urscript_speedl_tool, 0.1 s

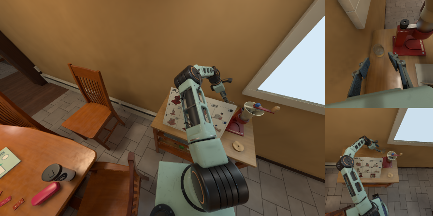R 504 628 600, 66 75 -9, -13 -1 -99, 68. Base. Head 5 52. Camera 764, 0 79 62, 100 0 0

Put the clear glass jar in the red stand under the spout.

speedl(in_tool([-0.019, 0.005, 0.103, -0.04, 0.05, 0.01]), a=5)
rq_move(130)
set_base([0.000, 0.000, 0.00])
set_head([0.00, 0.00])
